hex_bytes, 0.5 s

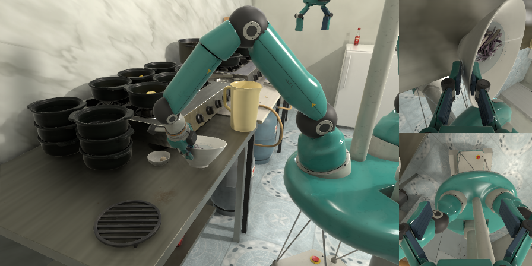R 380 102 1046, 0 100 0, 94 0 35, 96. L -33 462 848, 23 82 52, 35 -57 75, 12. Camera 566, 0 42 91, 100 0 0

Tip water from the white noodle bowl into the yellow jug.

8008008008008008000007FE8197CE7BA80D80AFFC
